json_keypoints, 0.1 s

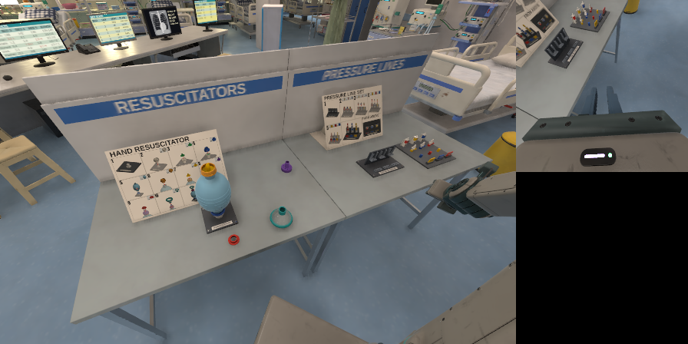R 603 -172 240, 70 -20 -68, -30 -95 -3, 17. Base. Camera -2 184 735, 65 30 -69, 42 -91 0
{"arm": {"points": [518.4, -148.4, 322.1, 608.5, -154.4, 240.9, 597.3, -190.1, 239.6]}, "base": [0.0, 0.0, 0.000]}

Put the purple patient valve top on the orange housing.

{"arm": {"points": [518.3, -147.4, 321.8, 608.4, -153.4, 240.6, 597.2, -189.1, 239.4]}, "base": [23.5, 1.3, 0.126]}
